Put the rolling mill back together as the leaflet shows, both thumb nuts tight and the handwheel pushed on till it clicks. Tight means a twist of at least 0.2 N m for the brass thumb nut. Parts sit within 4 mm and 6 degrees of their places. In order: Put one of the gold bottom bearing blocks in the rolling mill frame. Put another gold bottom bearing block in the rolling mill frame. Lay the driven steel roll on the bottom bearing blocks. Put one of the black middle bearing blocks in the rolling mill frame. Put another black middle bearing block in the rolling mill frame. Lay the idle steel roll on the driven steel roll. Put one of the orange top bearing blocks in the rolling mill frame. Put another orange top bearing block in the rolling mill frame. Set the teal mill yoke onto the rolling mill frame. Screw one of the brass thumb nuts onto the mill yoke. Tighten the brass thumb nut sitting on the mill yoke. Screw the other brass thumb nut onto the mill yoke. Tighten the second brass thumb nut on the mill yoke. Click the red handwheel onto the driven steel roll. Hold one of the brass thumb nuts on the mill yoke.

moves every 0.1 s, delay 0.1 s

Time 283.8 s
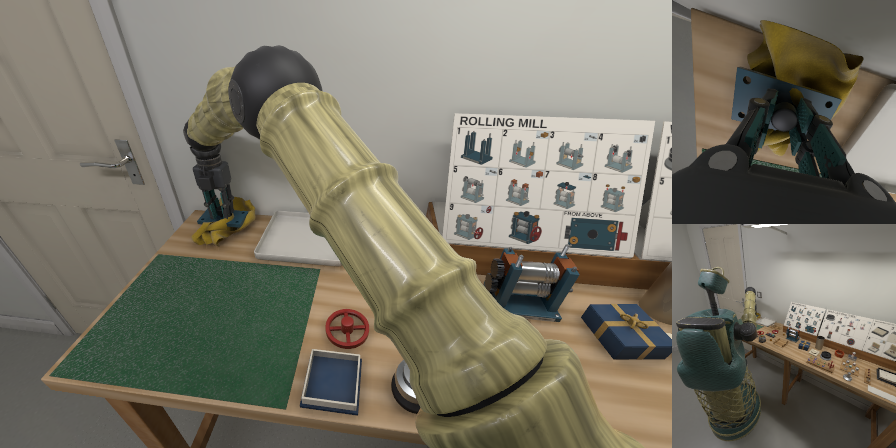C536 R417626444500600500599500487028e484525353 E474535

R496473472
R495473471
R496473471500499500500
R499474472500498500500
R505477471500495500500
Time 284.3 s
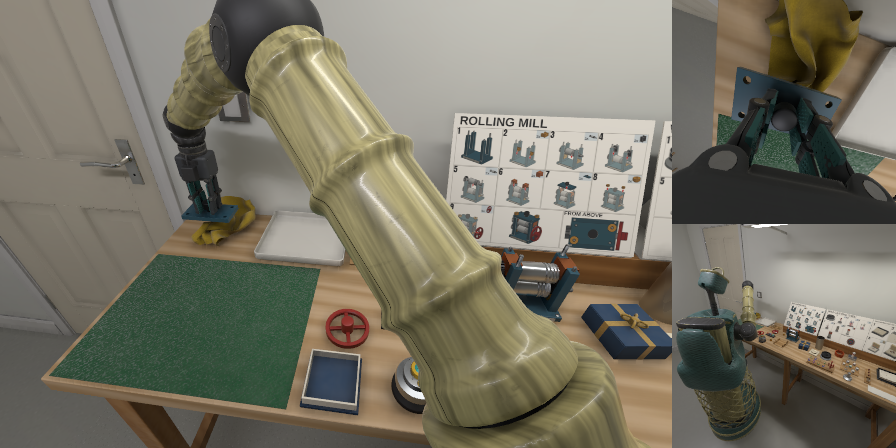C536 R415612430500600500599500488028e485508343 E474535

R511480471499492500500
R517482473499489500500
R521484475500486500500
R522486476500485500500
R522486475499485500500
